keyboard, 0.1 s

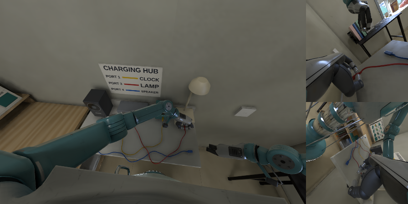R 306 537 142, 4 91 41, -100 0 10, 14, tips 18 26 107, 17 67 108, 7 44 74. L 201 604 279, 20 97 -12, -97 21 9, 0, tips 18 -36 106, 20 -55 108, 7 -45 63. Base. Camera 632, 0 77 63, 100 0 0

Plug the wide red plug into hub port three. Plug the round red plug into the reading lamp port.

L> w1
